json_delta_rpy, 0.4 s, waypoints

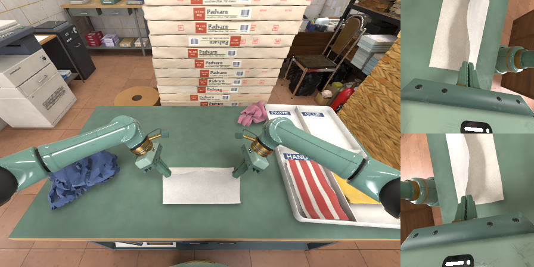R 407 -130 921, -25 50 -83, 96 1 -28, 2. L 407 119 925, -24 -50 -83, -96 0 28, 2. Base. Head 0 48. Camera 120 0 1455, 67 0 -74, 0 -100 0

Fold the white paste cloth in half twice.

{"right": {"position": {"x": 30.0, "y": 0.0, "z": -25.0}, "rotation": {"roll": -0.3, "pitch": 9.9, "yaw": -0.4}, "grip": 0.00}, "left": {"position": {"x": 30.0, "y": 0.0, "z": -25.0}, "rotation": {"roll": 0.3, "pitch": 9.9, "yaw": -0.1}, "grip": 0.00}, "base": {"forward": 0.0, "left": 0.6, "turn_left": 0.0}, "head": {"pan": -0.7, "tilt": -0.1}}
